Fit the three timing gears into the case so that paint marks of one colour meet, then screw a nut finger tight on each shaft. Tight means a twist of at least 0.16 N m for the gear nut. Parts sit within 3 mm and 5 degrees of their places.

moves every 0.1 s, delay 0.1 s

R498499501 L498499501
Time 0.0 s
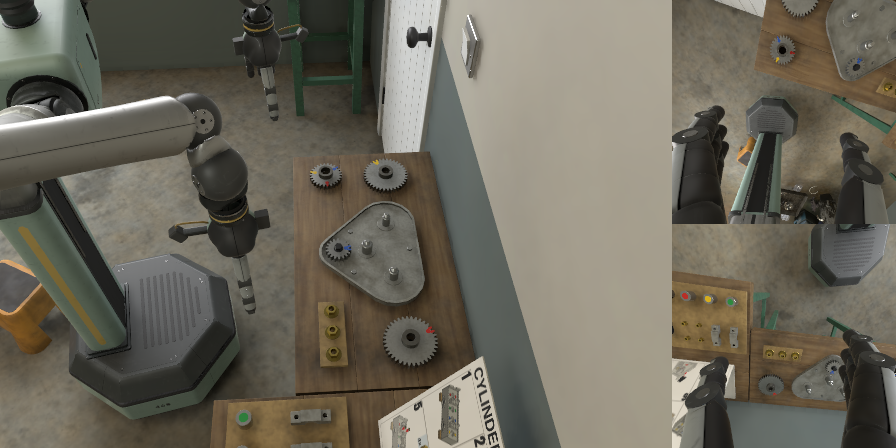C552 R459701385500600500474500597126t500425645i523574647m500574647r477574647e389615362 L463692491500600500526500403126t500576645i523426647m500426647r477426647e414617548

B502497498
B508490493
B516480487
B523470481
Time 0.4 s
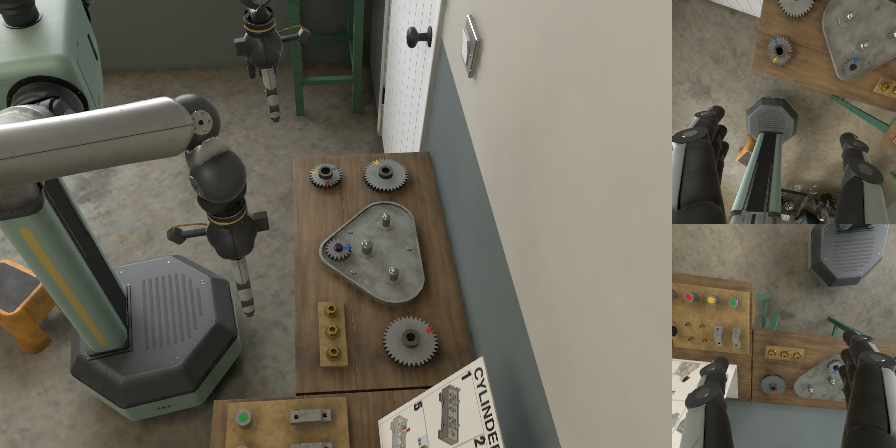C552 R460700380500600500476500597126t500425645i523574647m500574647r477574647e391615358 L466691487501600500524500403126t500576645i523426647m500426647r477426647e420617543

B529461475
R501501497 B534454471
B536452469
B537450467
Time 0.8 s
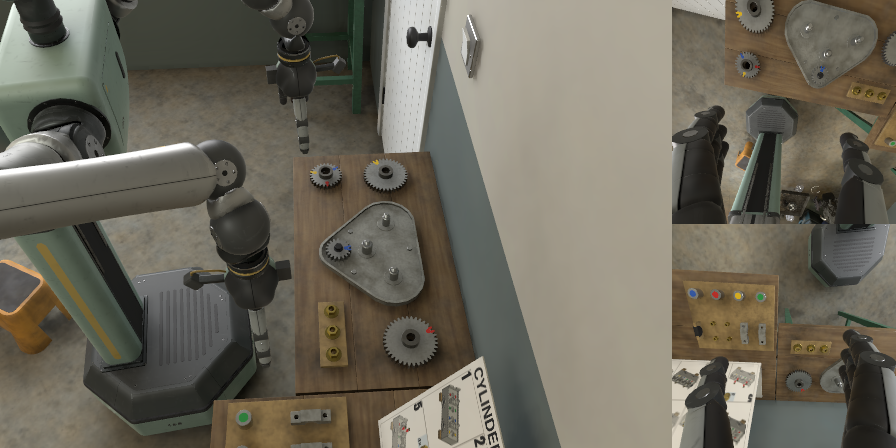C552 R471702354500600501484499599126t500425645i523574647m500574647r477574647e399615339 L486692460500600500516500401126t500576645i523426647m500426647r477426647e443617521

B536450467
B535452469
B531459473
B526466477
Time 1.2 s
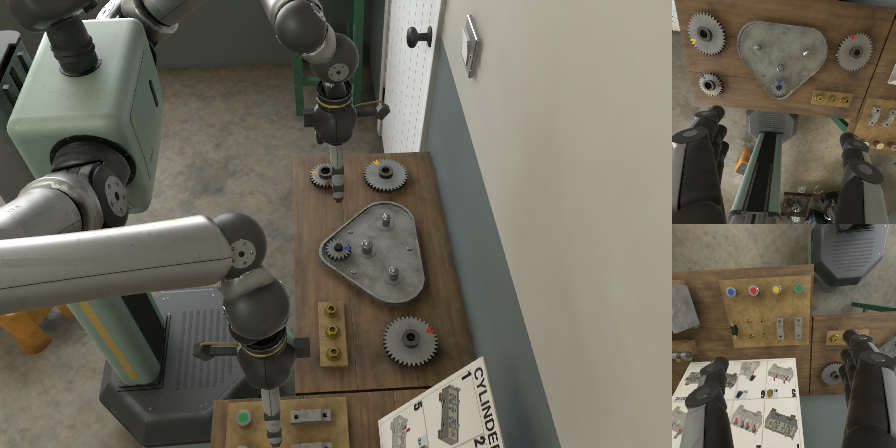C552 R478702326500600501494499600126t500425645i523574647m500574647r477574647e404615318 L503692430500600501506501400126t500576645i523426647m500426647r477426647e466617496

B520474483
B513484489
B505493495
hold
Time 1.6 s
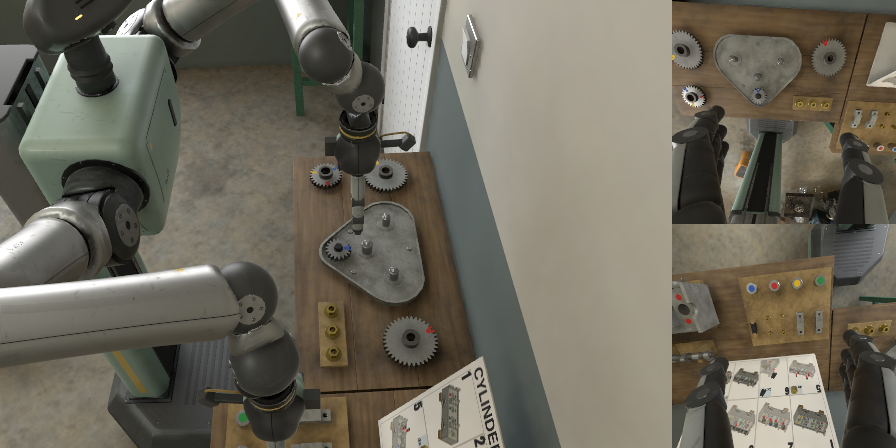C552 R480702315500600501497499600126t500425645i523574647m500574647r477574647e406615310 L508692418500600500502500400126t500576645i523426647m500426647r477426647e474616486

L498499502
hold
hold
hold
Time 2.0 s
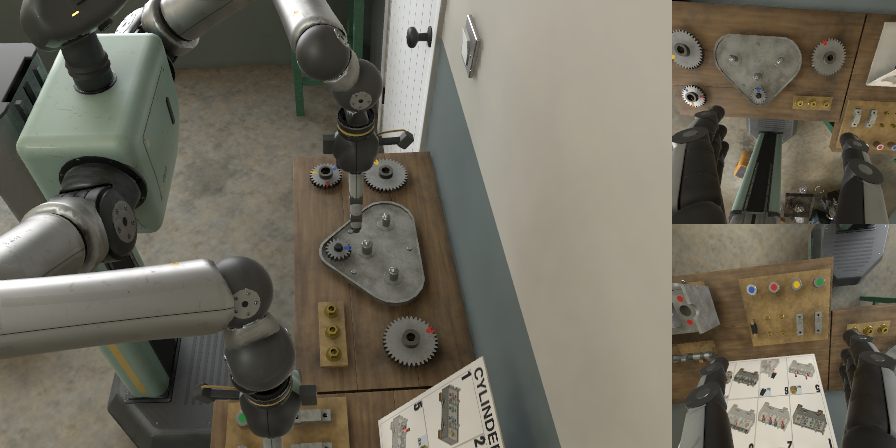C552 R480701316500600500497500600126t500425645i523574647m500574647r477574647e406615310 L508692419500600500503500400126t500576645i523426647m500426647r477426647e474617485

hold
hold
hold
L499502505500499500500t500496500i500504500m500504500r500504500
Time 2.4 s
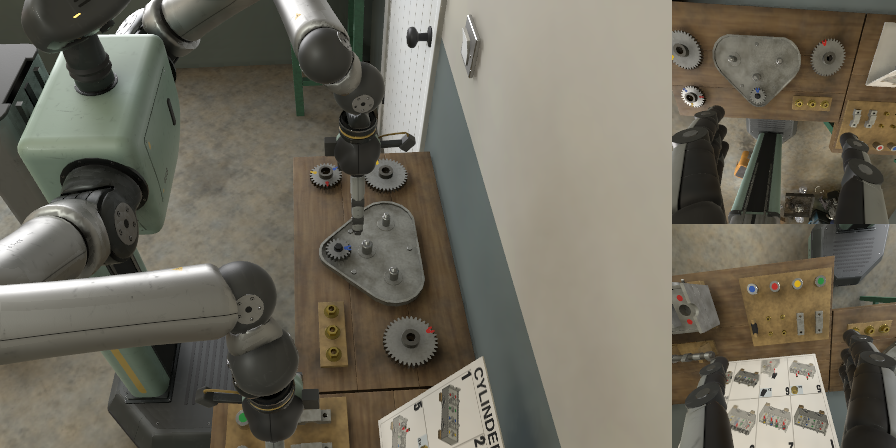C552 R480701315500600501497499600126t500425645i523574647m500574647r477574647e406615310 L508692418500600500503500400126t500576645i523426647m500426647r477426647e474617485

L500506509500497500500t500493500i500507500m500507500r500507500e501500506
L501512515500496500500t500490500i500510500m500510500r500510500e501499514
L501516521500494500500t500489500i500510500m500510500r500510500e501499519
L502520527500493500500t500490500i500510500m500510500r500510500e501498523
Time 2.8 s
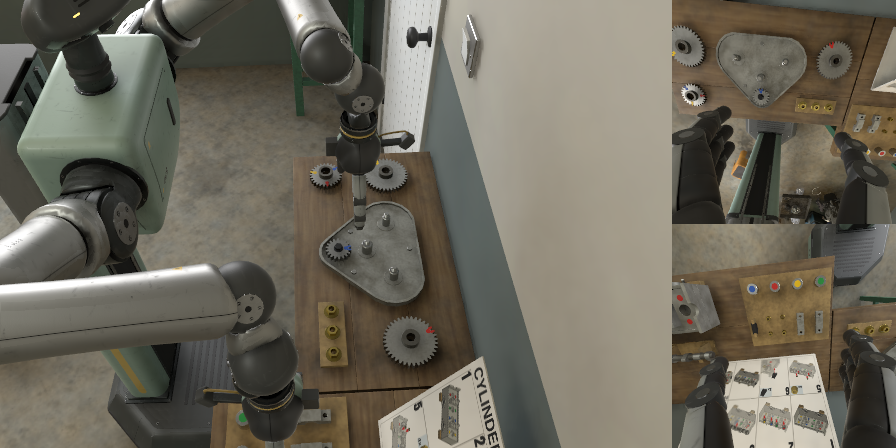C552 R480702315500600501497499600126t500425645i523574647m500574647r477574647e406615310 L509697424500600501509501400112t500566645i523436647m500436647r477436647e475616491

L502523530499492500500t500492500i500509500m500509500r500509500e500497525
L502524531499491500500t500494500i500504500m500504500r500504500e500500524
L503525530500491499500i500499500m500499500r500499500
L503525530500491499500t500497501i500504500m500504500r500504500
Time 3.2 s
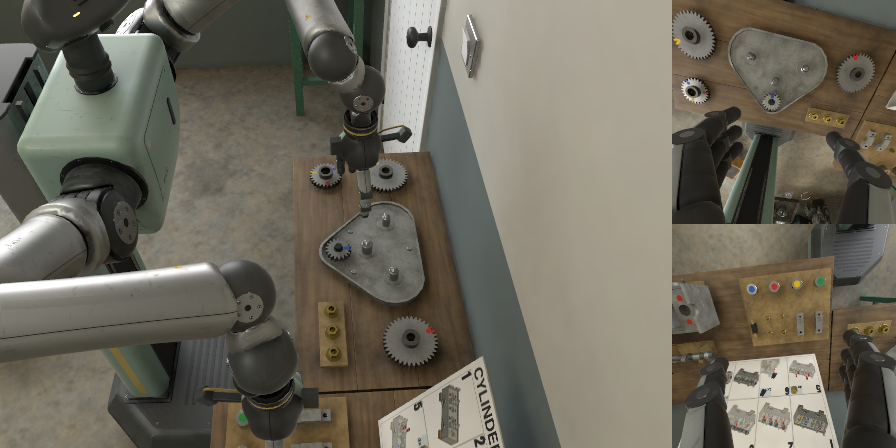C552 R480701315500600501497499600126t500425645i523574647m500574647r477574647e406616310 L510708437500600500522500402097t500558646i523443647m500443647r477443647e475617502

L503525529500492500500t500504500i500501500m500501500r500501500
L503525530500492500500t500501499i500503500m500503500r500503500
L503524530500492500500t500499499
L502520527500492500500t500485500i500507500m500507500r500507500
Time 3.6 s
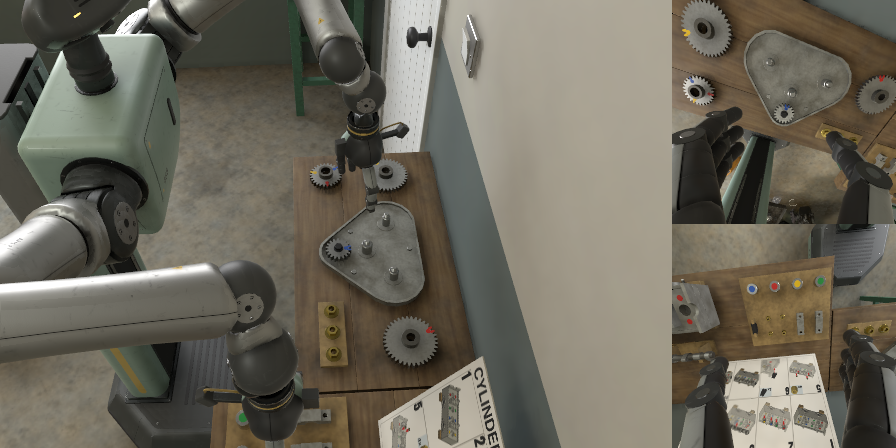C552 R480701315500600501497499600126t500425645i523574647m500574647r477574647e406615310 L512719450500600500534500406096t500559645i523445647m500445647r477445647e478623513

L500517522500493500500t500499500i500501500m500501500r500501500
L500513517500495499500t500497500i500501500m500501500r500501500
L500508512500497499500t500504499i500497500m500497500r500497500
L500503506
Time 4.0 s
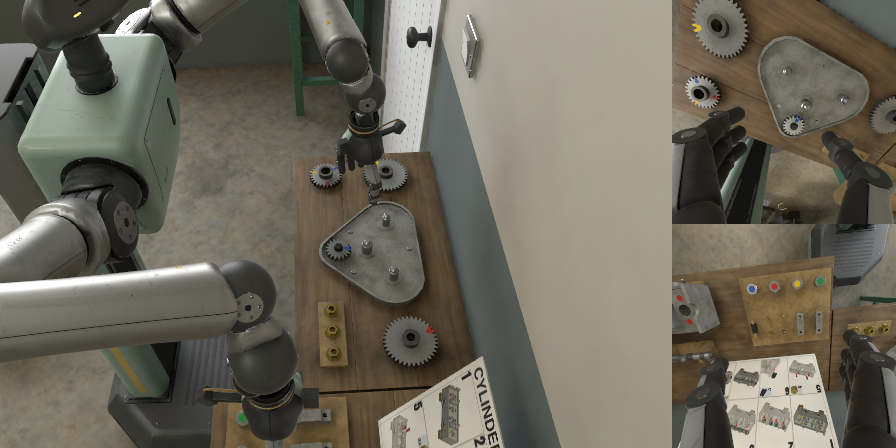C552 R480701315500600501497499600126t500425645i523574647m500574647r477574647e406616310 L513725457501600500541500409089t500554646i523448647m500448647r477448647e478627519

hold
hold
hold
R499499501
hold
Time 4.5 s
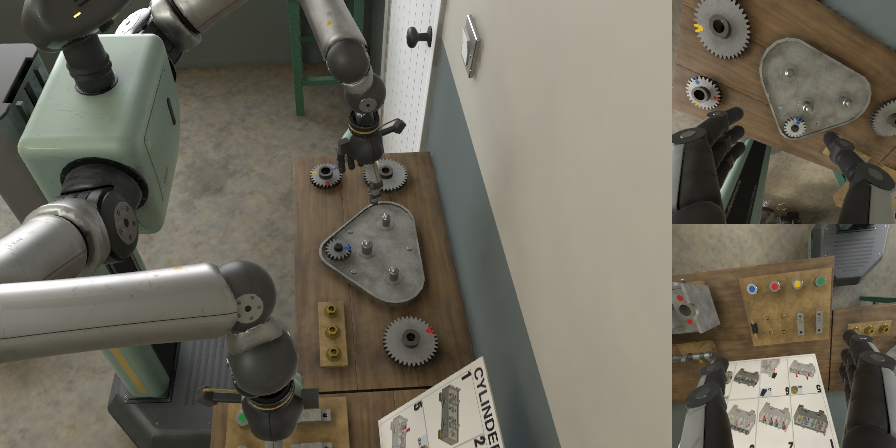C552 R480701315500600501497499600126t500425645i523574647m500574647r477574647e406616310 L513725457501600500541500409092t500556645i523446647m500446647r477446647e479627519

L498499502
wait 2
L498499501
hold
L499499502t500496500i500501500m500501500r500501500
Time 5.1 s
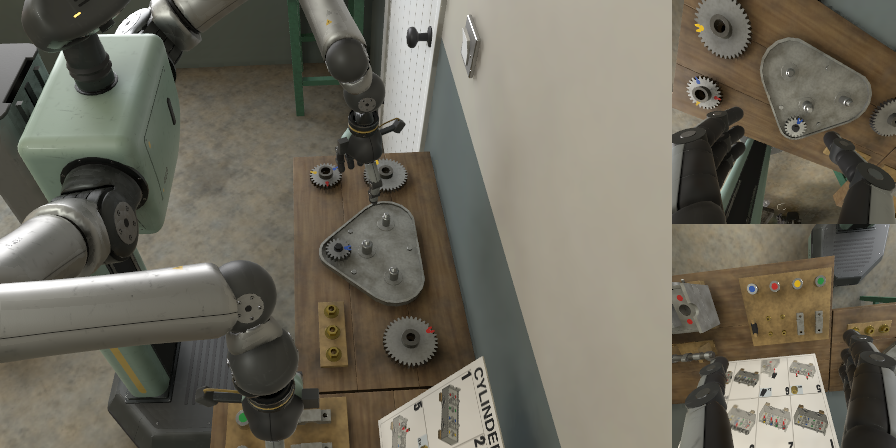C552 R480701315500600501497499600126t500425645i523574647m500574647r477574647e406616310 L513725458501600500541500409092t500556645i523446647m500446647r477446647e478627520

L498500505500499500500t500492500i500504500m500504500r500504500
L495501510500498500500t500493500i500508500m500508500r500508500
L492502516500497500500t500496500i500504500m500504500r500504500
L490503522500497500500t500499500i500504500m500504500r500504500
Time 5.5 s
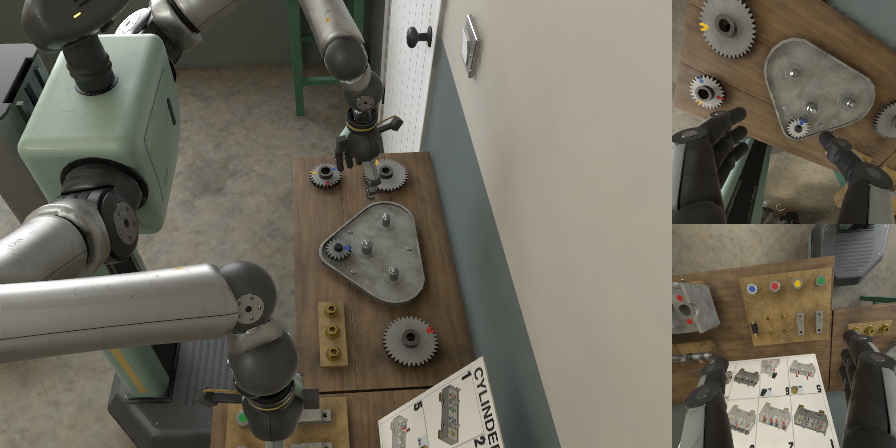C552 R480702315500600501497499600126t500425645i523574647m500574647r477574647e406616310 L511726461501600500544500410080t500550645i523452647m500452647r477452647e477627524

L488505528500496500500i500504500m500504500r500504500e491501523
L486506533500495500500t500499500
L485507534500495500500t500497500
L485508533500495500500
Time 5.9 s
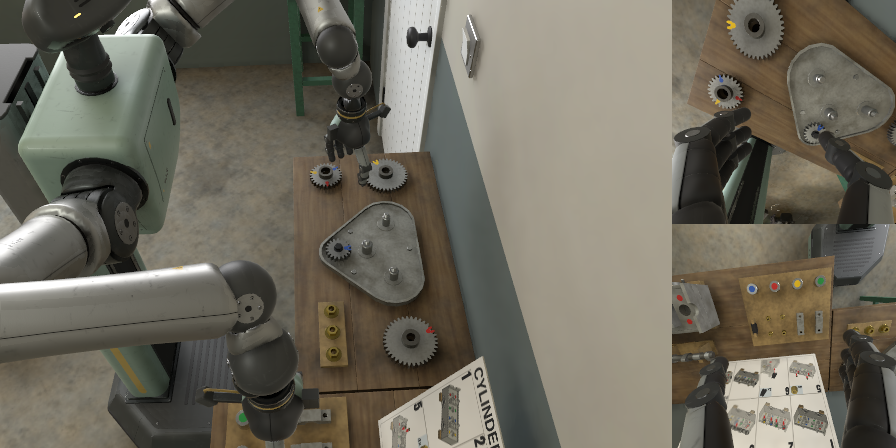C552 R480701315500600501497499600126t500425645i523574647m500574647r477574647e406616310 L506729475501600500550499413077t500549645i523455647m500455647r477455647e472629536

L485509533500495501500t500488500i500506500m500506500r500506500
L485510532500495500500t500498500i500501500m500501500r500501500
L485513532500494500500t500495500i500503500m500503500r500503500e485507525
L485515532500494500500t500503500i500498500m500498500r500498500
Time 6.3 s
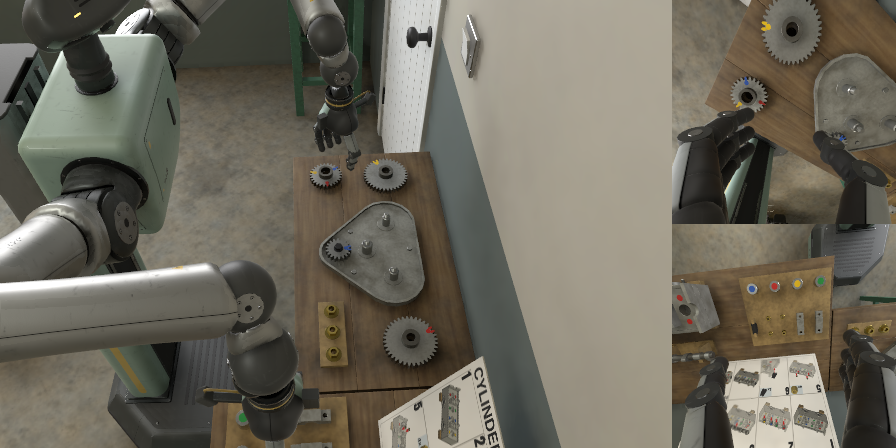C552 R480701315500600501497499600126t500425645i523574647m500574647r477574647e406616310 L500734489500600500557500418068t500544645i523458647m500458647r477458647e466632548

L486518531500495500500
L487521528500495500500
L489522521500495500500
L491519514500496500500
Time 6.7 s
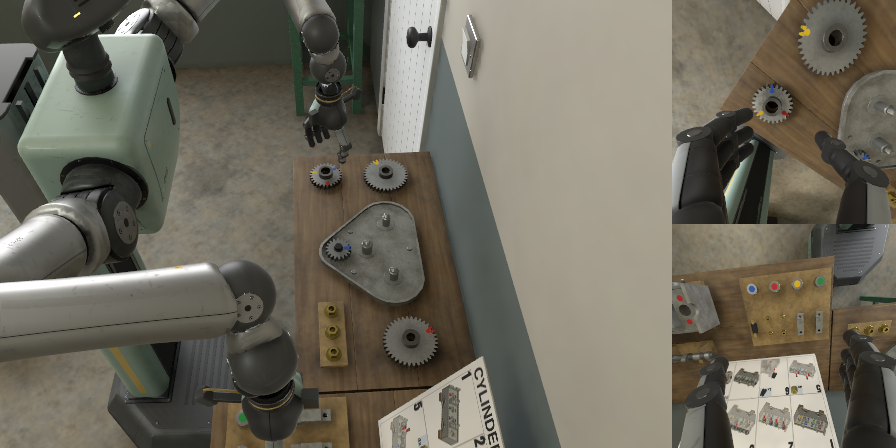C552 R480701316500600501497499600126t500425645i523574647m500574647r477574647e406616310 L495742500501600500563499422071t500546645i523457647m500457647r477457647e460638558

L493516509
L496512506501499500500
L498505503501499500500m500499500r500499500
hold
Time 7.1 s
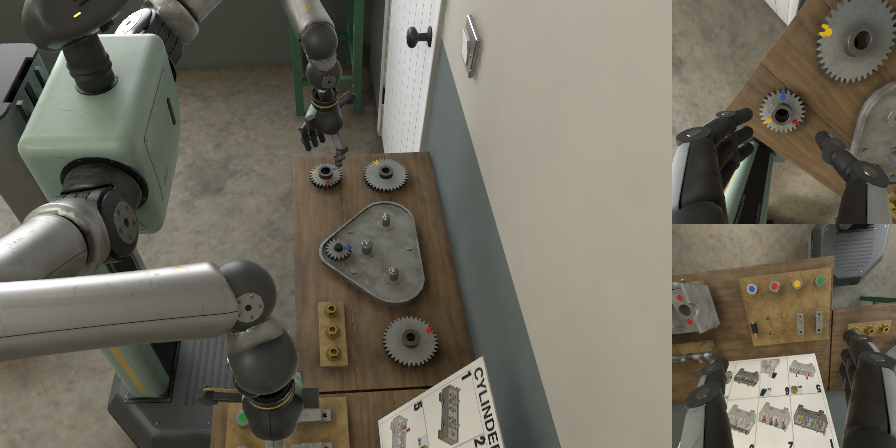C552 R480701315500600500497499600126t500425645i523574647m500574647r477574647e406616310 L493748503500600500565500424072t500546645i523456647m500456647r477456647e460642560

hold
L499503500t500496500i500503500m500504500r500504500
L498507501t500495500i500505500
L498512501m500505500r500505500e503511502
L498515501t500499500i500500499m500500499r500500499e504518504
